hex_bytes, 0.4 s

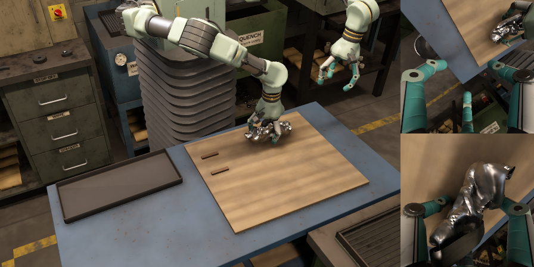R 202 894 1057, 0 100 0, -39 0 92, 71, tips 0 -43 147, 39 22 146, -37 22 147. L 421 739 1138, -24 97 -10, -89 -26 -37, 84, tips 0 50 147, 43 -25 147, -43 -25 147. Camera 921, -2 64 77, 100 4 0

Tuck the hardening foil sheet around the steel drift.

8007FC7FE7F77F87FF98C8007FC80B81080D80F7E980D80C800800800800800800691800800800800800800800800800
